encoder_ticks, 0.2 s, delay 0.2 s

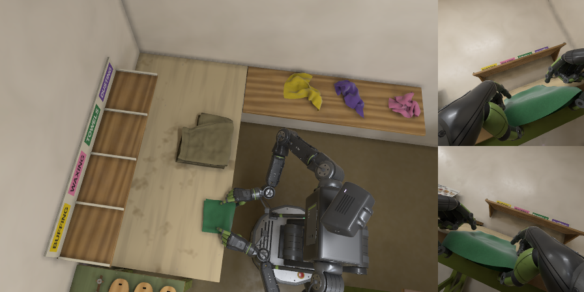R joints 45 46 -102 112 -63 -64 133, 455 -85 804, 70 41 -58, 64 0 77, 45, tips 15 6 124, 15 88 126, 7 44 74, -10 40 66, -21 39 59. L joints 23 38 -74 110 -65 -51 118, 454 44 802, 70 -41 -59, -65 0 -76, 45, tips 15 -6 124, 15 -87 125, 6 -44 74, -10 -40 66, -21 -39 60. Torso joints 382. Base. Camera 464 227 2457, 5 -36 -93, -99 -14 1
2555,2571,891,3317,1335,1317,3560,45,15,6,124,15,88,126,7,44,74,-10,40,66,-21,39,59,2304,2484,1202,3301,1305,1467,3390,45,15,-6,124,15,-87,125,6,-44,74,-10,-40,66,-21,-39,60,382,0,0,2048

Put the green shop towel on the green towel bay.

2561,2590,897,3362,1351,1313,3531,45,15,7,124,15,87,125,7,43,73,-10,40,66,-21,39,59,2313,2497,1196,3345,1338,1443,3352,44,15,-6,124,15,-88,125,6,-44,74,-10,-40,66,-20,-39,60,383,0,0,2048
